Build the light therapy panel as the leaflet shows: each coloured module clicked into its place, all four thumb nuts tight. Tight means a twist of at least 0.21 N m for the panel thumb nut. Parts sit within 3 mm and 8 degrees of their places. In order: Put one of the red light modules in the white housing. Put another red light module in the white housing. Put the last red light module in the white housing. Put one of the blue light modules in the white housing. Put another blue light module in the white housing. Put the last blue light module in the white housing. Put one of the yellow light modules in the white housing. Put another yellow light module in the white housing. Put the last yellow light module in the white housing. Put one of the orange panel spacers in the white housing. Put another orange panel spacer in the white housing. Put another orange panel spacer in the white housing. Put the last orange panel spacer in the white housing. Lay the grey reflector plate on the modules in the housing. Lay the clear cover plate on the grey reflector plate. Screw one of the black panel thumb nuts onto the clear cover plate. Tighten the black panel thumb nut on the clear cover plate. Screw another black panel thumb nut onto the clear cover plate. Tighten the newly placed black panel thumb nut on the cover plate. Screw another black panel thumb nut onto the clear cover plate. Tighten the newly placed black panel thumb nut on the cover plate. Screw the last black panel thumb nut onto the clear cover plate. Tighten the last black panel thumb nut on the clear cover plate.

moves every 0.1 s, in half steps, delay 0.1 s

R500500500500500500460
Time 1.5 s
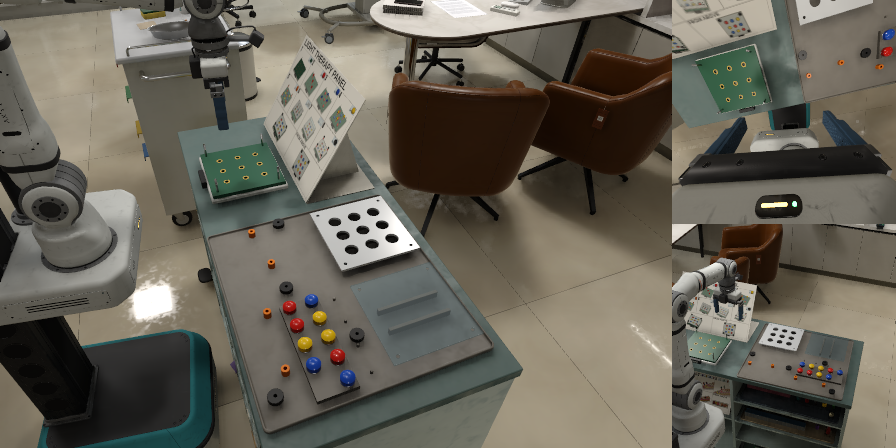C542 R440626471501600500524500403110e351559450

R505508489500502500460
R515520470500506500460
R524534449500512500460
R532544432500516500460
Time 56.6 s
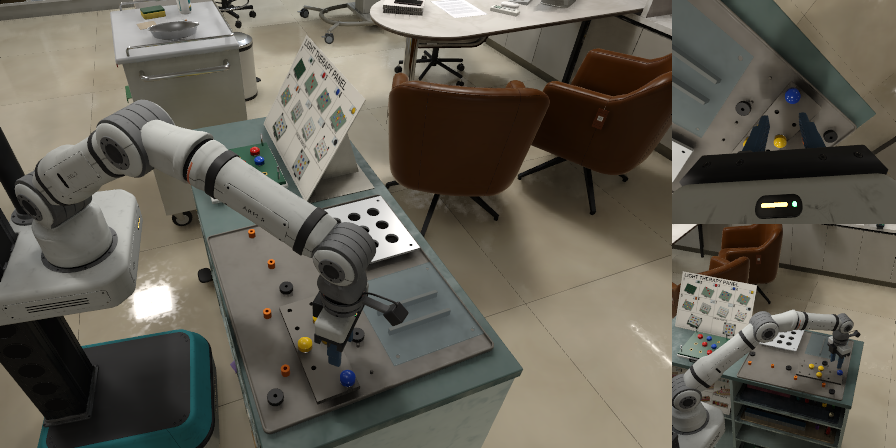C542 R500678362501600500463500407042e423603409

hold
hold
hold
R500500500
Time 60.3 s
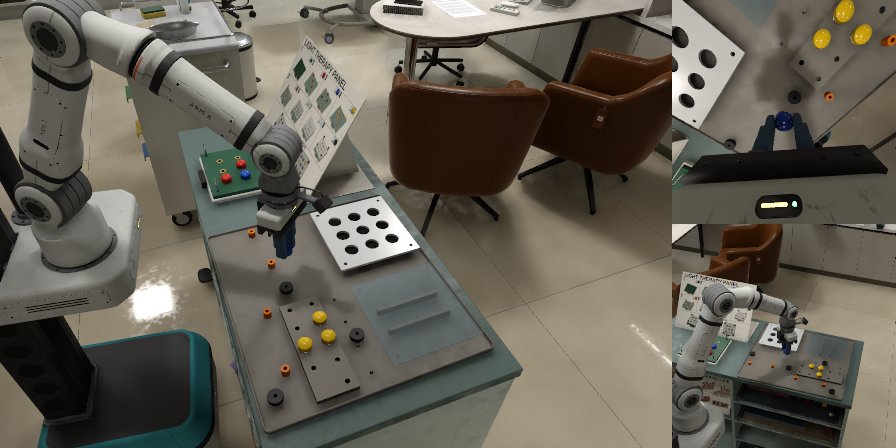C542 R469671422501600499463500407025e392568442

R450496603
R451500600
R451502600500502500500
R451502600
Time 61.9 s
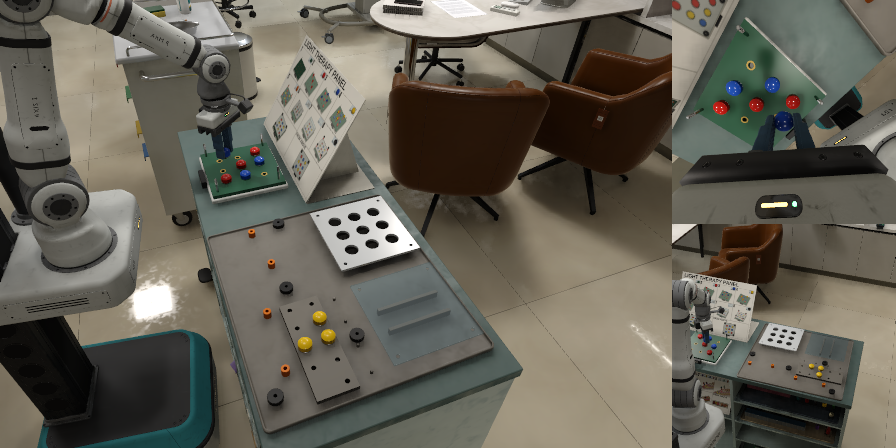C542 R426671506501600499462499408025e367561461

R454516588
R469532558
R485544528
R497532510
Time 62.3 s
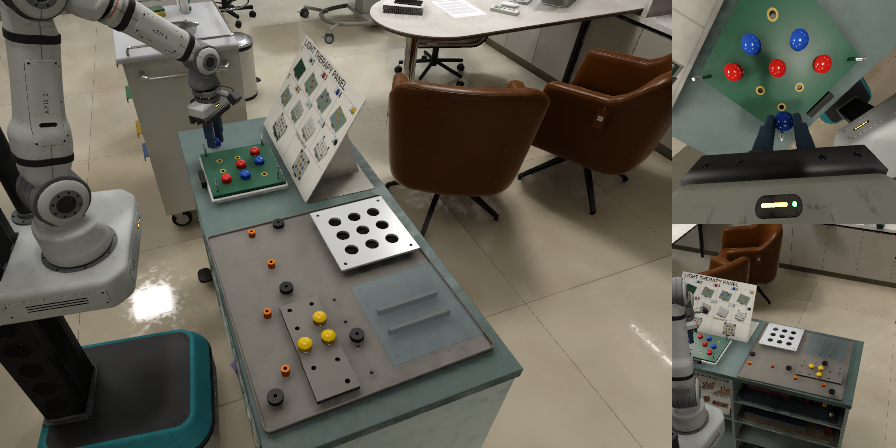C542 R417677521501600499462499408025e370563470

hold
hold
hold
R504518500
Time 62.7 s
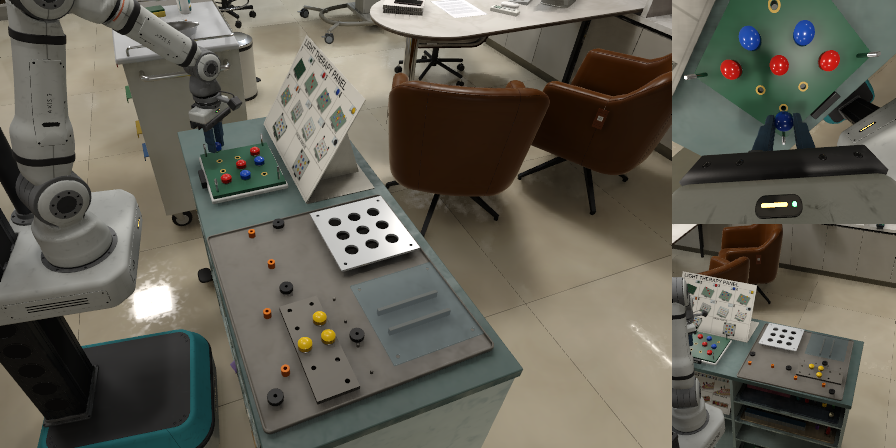C542 R417679521501600499462500408025e370563471

R504534500
R504532500
R500522500
R498518498
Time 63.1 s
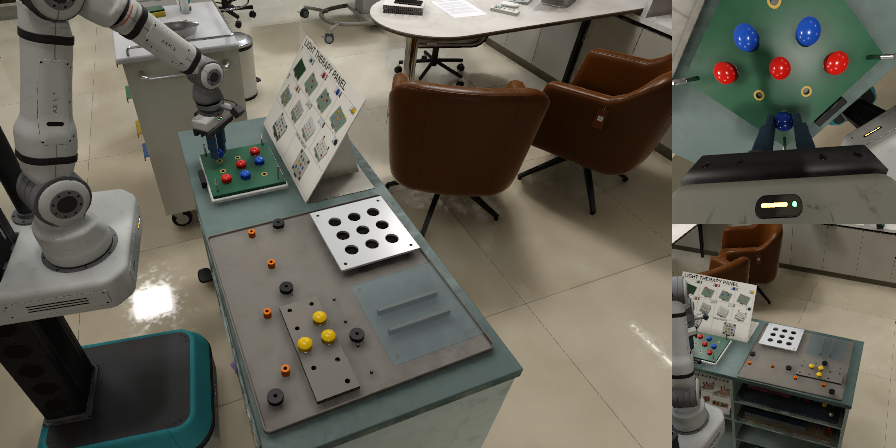C542 R418685521501600499462500408025e373565473

R498520498
R500522498
R500524496
R500520498
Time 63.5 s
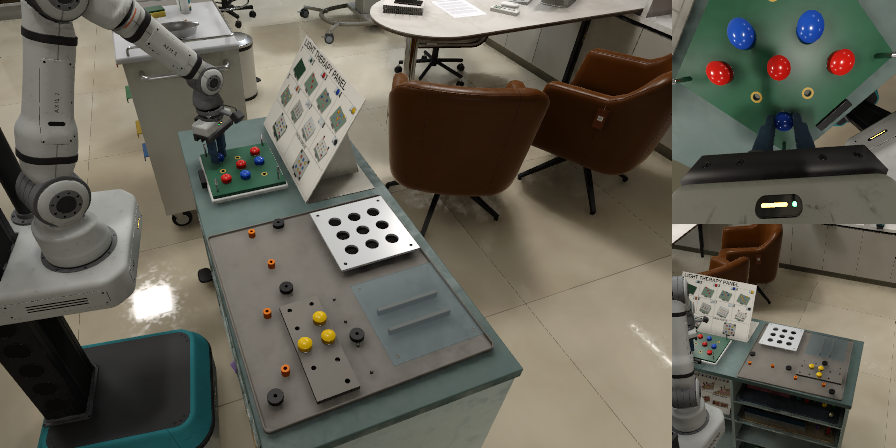C542 R418688521501600500462500408025e375565475

hold
R502510498
R502500498
hold
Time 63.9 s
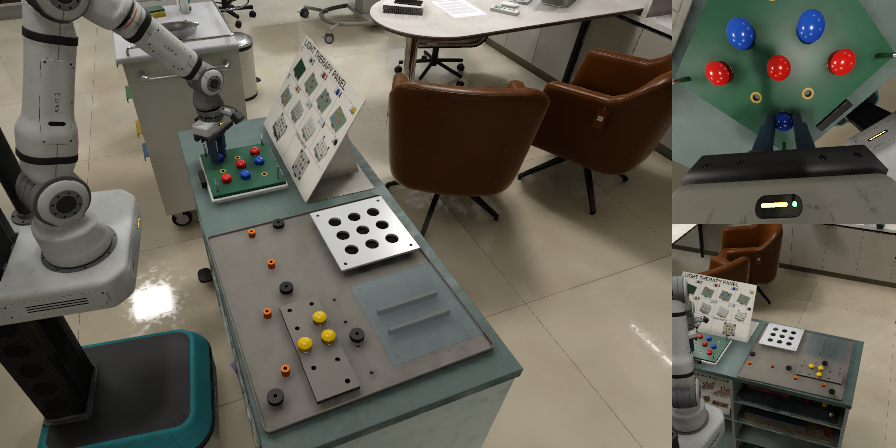C542 R418688521501600500462500408025e375565475

R502498498
hold
hold
R502498498500502498517
hold
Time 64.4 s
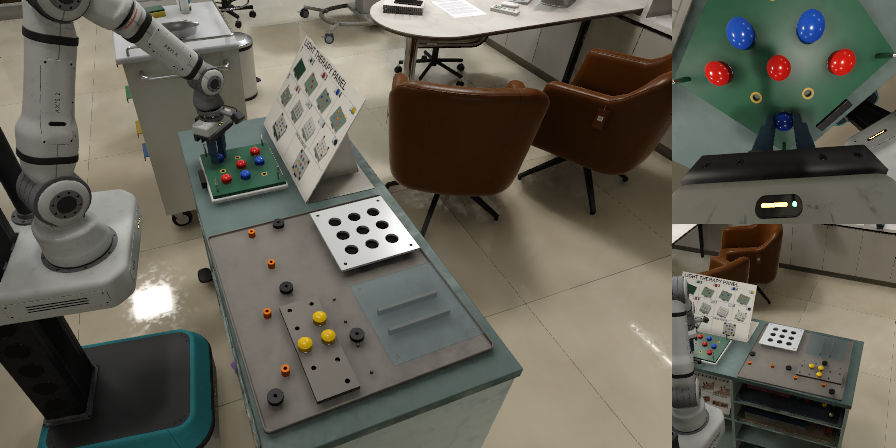C542 R418688521501600500462500408025e375565475

hold
hold
hold
hold
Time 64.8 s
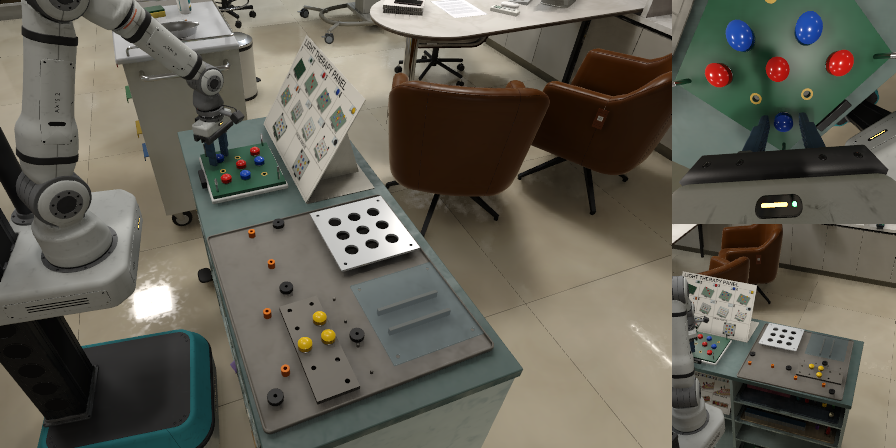C542 R418688521501600499461500408042e374565475

R500486500
R500464500
R505440489
R513424472
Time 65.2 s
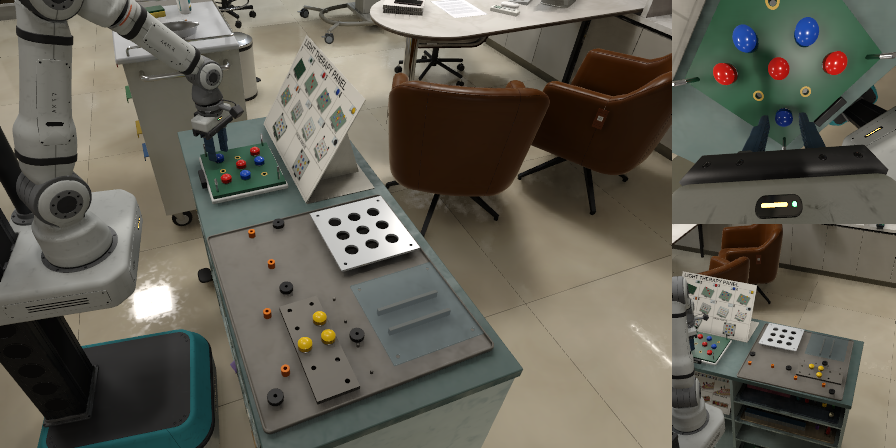C542 R418681520501600499461500408042e371564471

R526436449
R541470425
R552496409498498502500
R555504405
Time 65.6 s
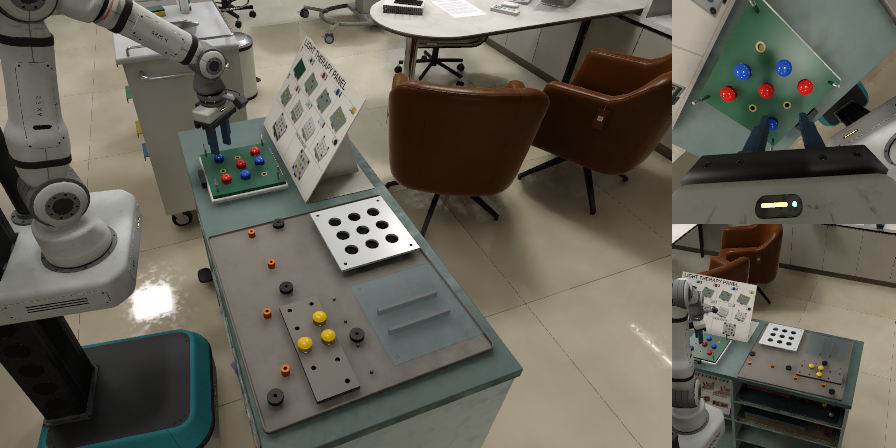C542 R425672508501600500461500408042e367562464

R553506405
R551506407
R549506408
R547504404
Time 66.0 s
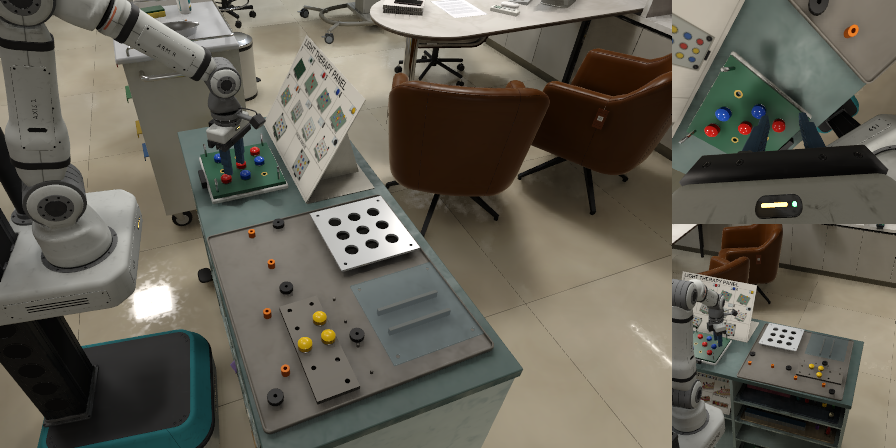C542 R436673488500600500462500408042e370561459

R547504402
R549504402
R551506403
R547508404
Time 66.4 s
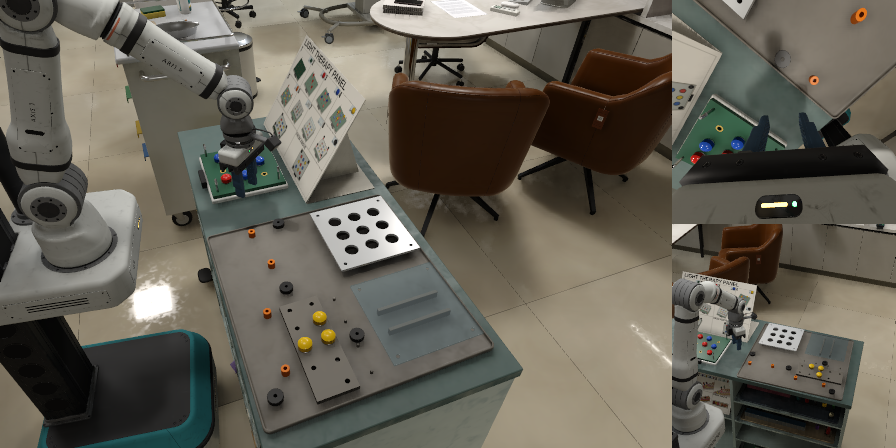C542 R447674467500600500462500408042e374562455

R549506404
R553504401
R557504403
R555506405
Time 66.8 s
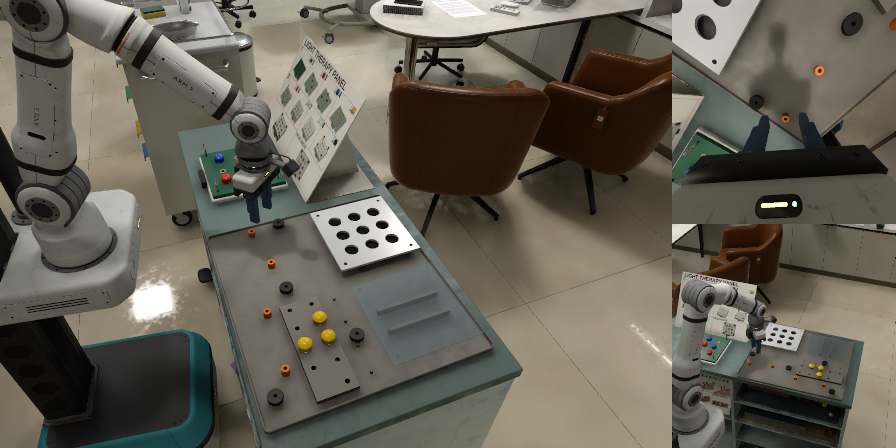C542 R459675443500600500462500408042e385565449

R553506405498498498500
R551502403
R549502404
R549504406
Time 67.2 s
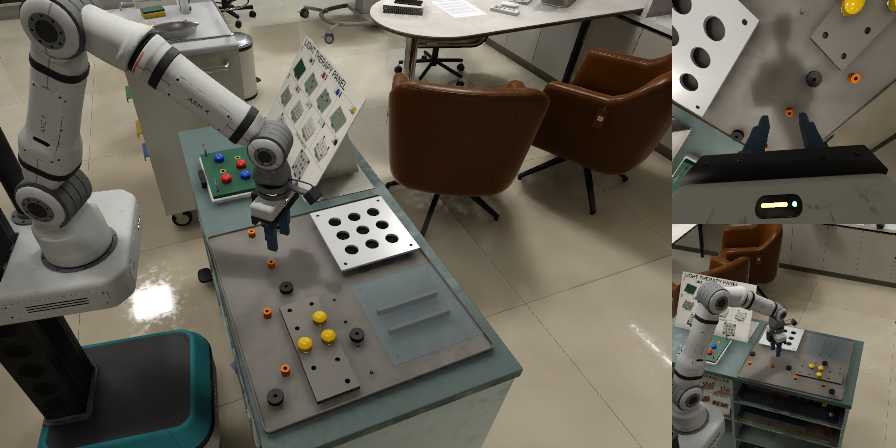C542 R470675423501600499463500407042e395570441

R547508408
R550506410
R552506409
R553506405
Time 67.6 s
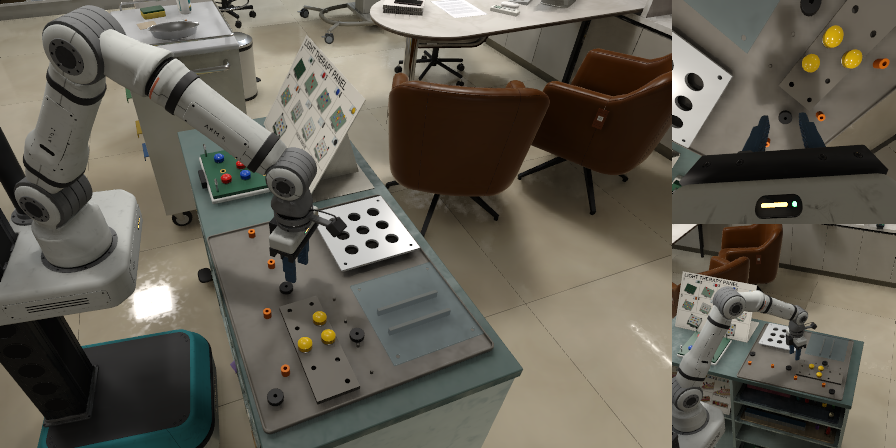C542 R480676405501600499463500407042e402575435

R553506403
R549504404
R541510419
R530522444
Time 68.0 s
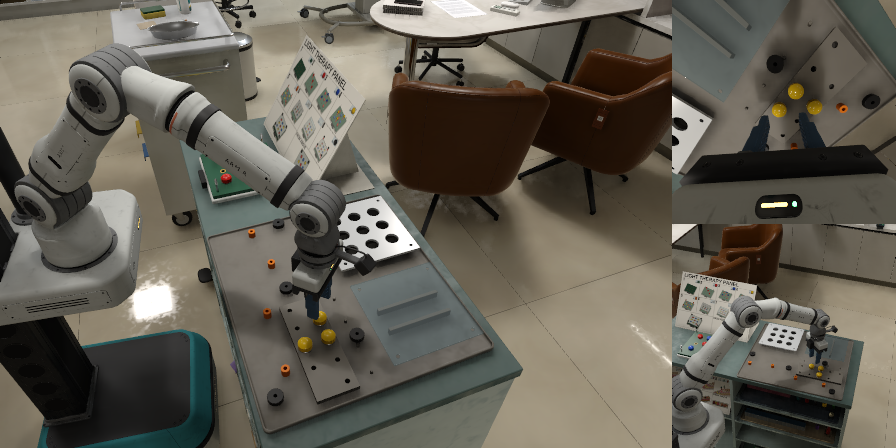C542 R492678383501600499463500407042e415588421

R517522470
R507510489
R500500498
hold
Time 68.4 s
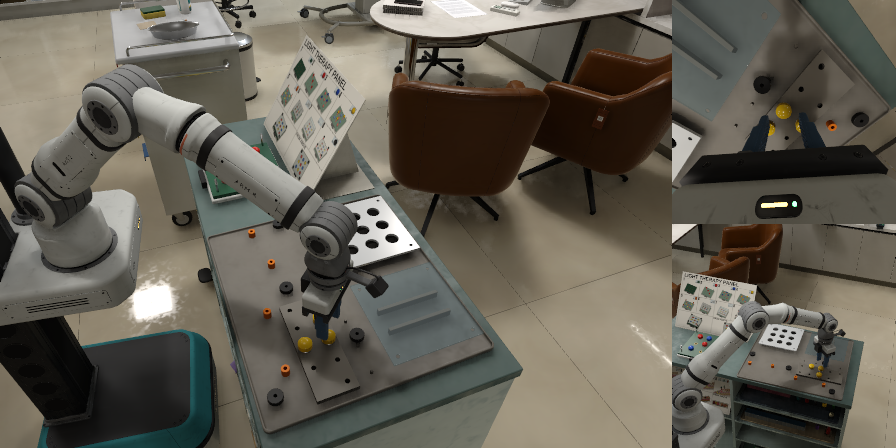C542 R494681379501600499463500407042e417591419

hold
R502518500
R502534500
R502540500
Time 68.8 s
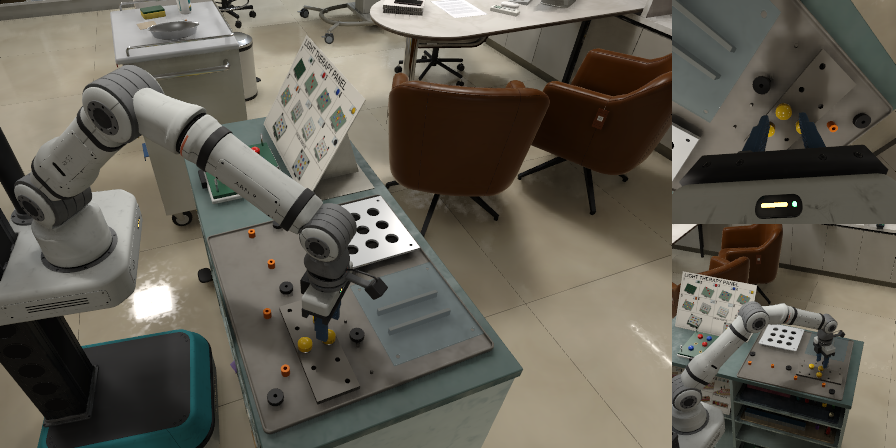C542 R494683379501600499463499407042e418591419

R500532500
R500522500
R498514502
hold
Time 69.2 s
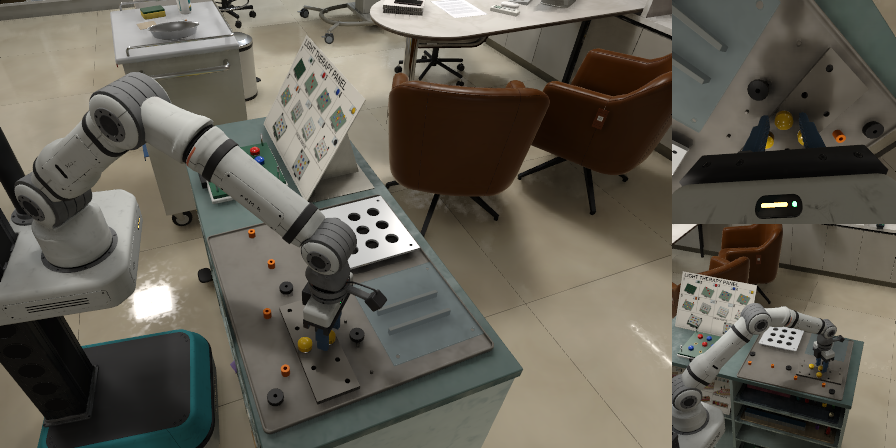C542 R494690379501600499463499407042e420594418

R500502500
hold
R500500500500498500460
R500498500500498500460
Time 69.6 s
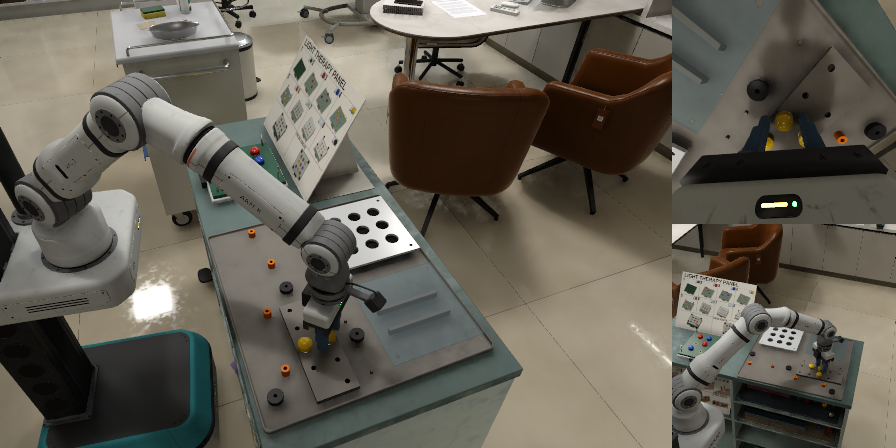C542 R494690379501600499463499407042e420594418

R500498500500500500460
R500500500500502500463
hold
hold
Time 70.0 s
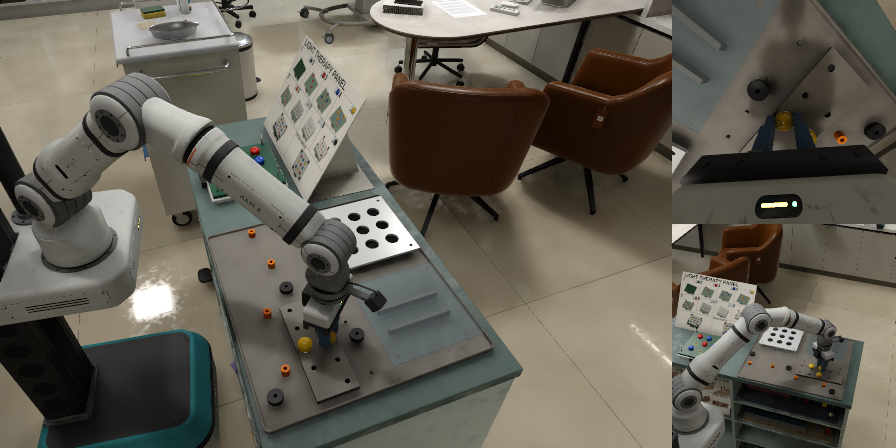C542 R494690379501600499463499407025e420594418

R500486498
R500462496
R496432502
R488410518
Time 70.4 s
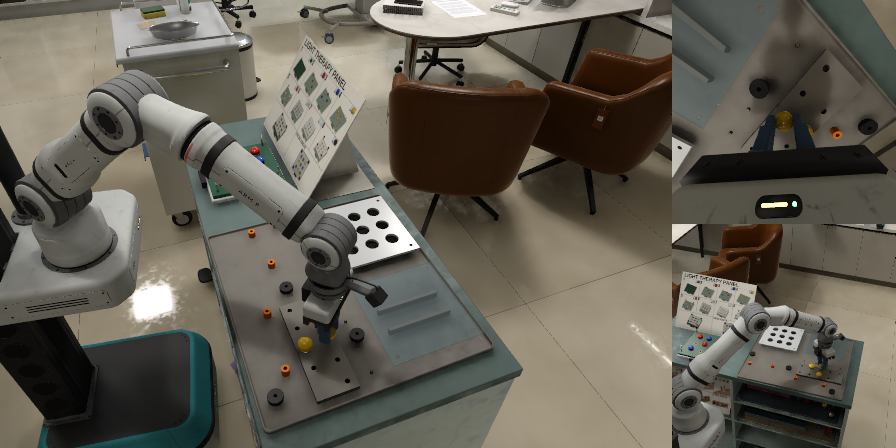C542 R494682378501600499463499407025e418591419

R479420545
R473454578
R470484600
R468496606
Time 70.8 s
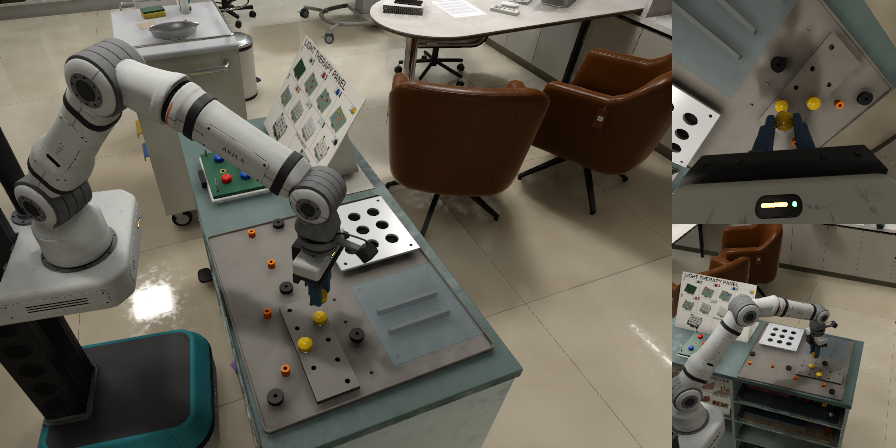C542 R489671391501600499463499407025e411583425

R466498603
R466498601
R468500602
R466500607
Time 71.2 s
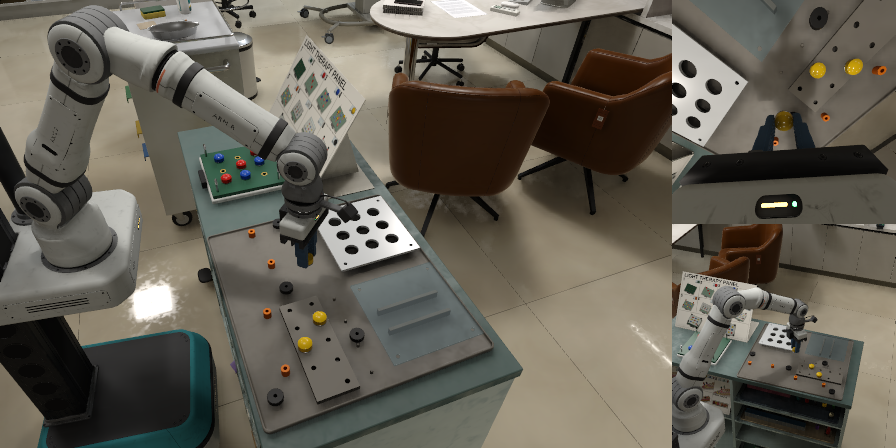C542 R481671416501600498463499407025e402574439

R464500607
R464498603
R464498601
R464498603502502500500
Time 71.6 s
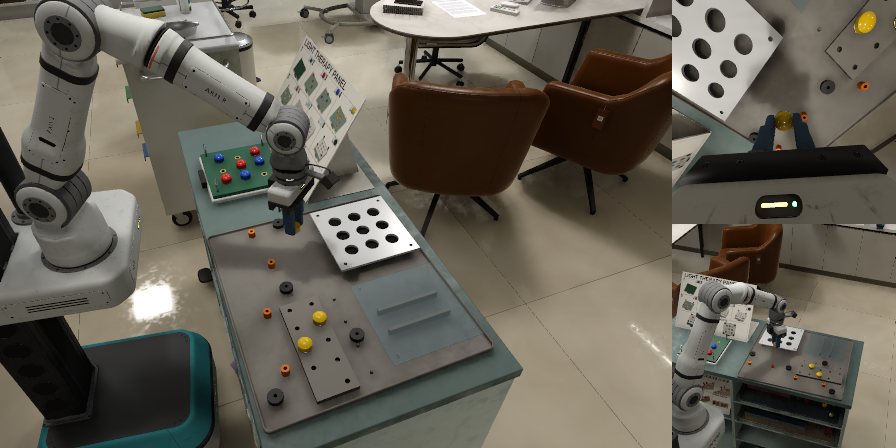C542 R474671436501600498463499407025e396570446

R462500605
R462498605
R464498603
R464498603
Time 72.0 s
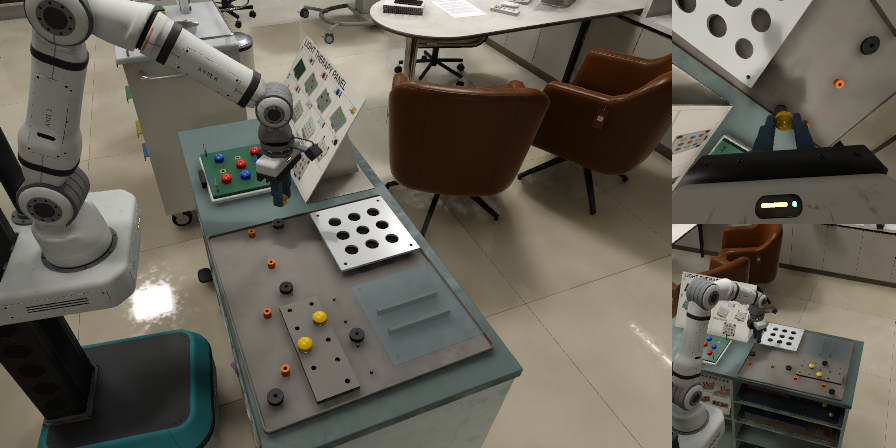C542 R466671459502600499462499408025e389567453

R464498605
R464498607
R466498607
R464498605
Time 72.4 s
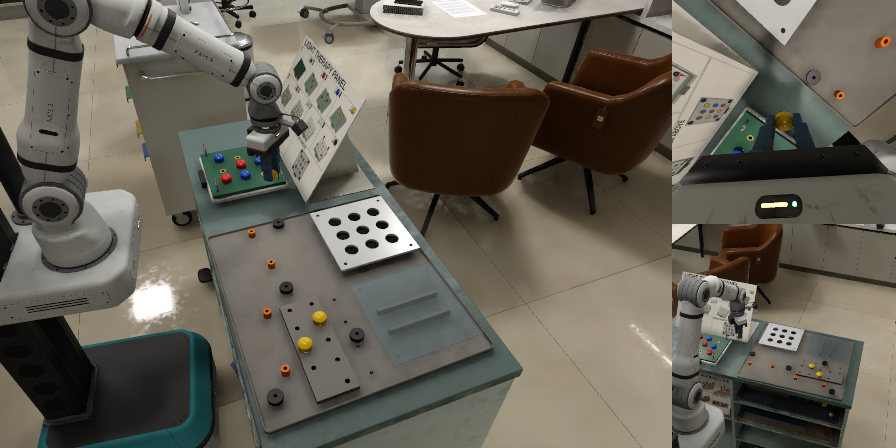C542 R458671482502600499462499408025e385566460

R464504603
R465510599502502502500
R475524576
R485542542
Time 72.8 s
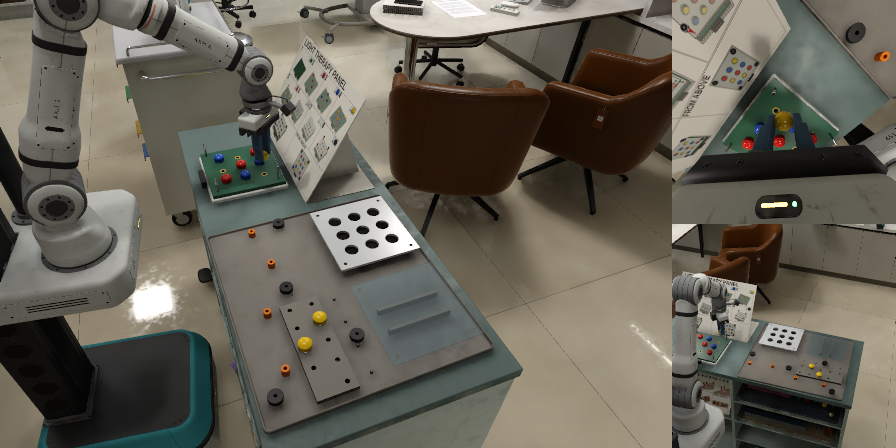C542 R451672504501600499461499408025e383566467

R494540515
R500520504
hold
hold
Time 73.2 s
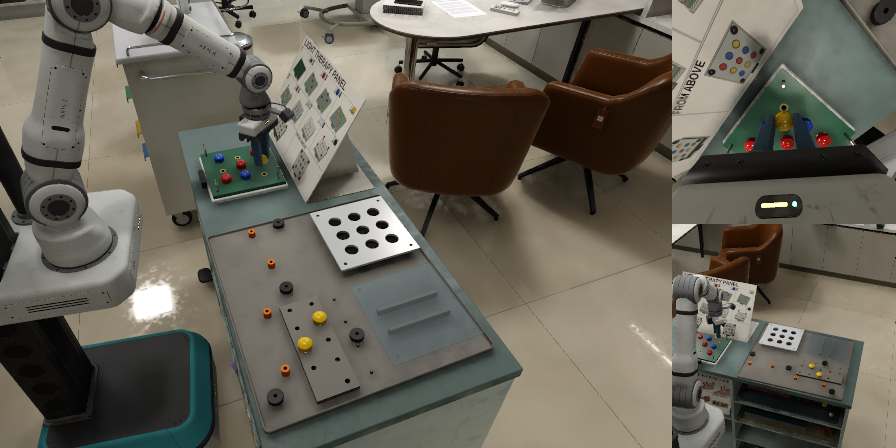C542 R449678507501600499461500408025e386568471

R502518498
R504536496
R504538498
R502526500
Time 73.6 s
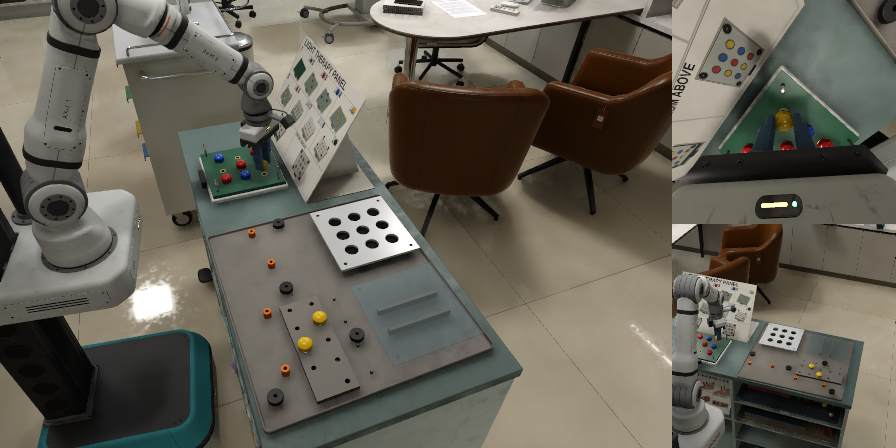C542 R450684507500600499461500408025e389570472

R500518500
R502516498
R502520498
R502526498
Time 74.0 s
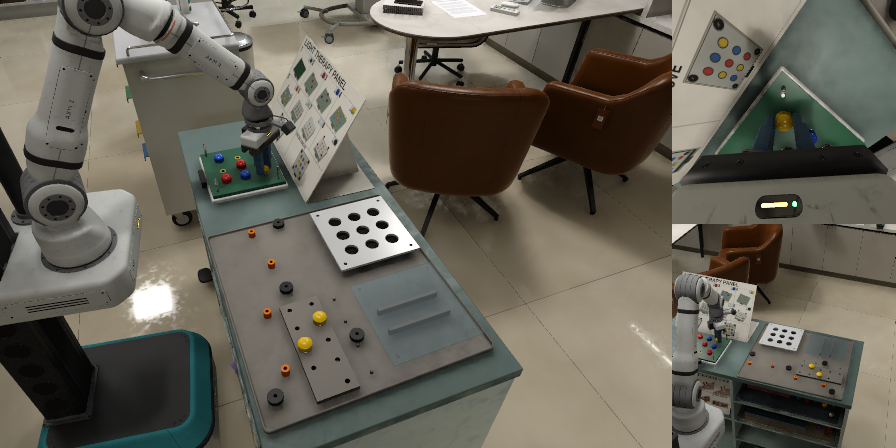C542 R450687507501600500461500408025e391570473

R502522498
hold
R500508496
R500500496
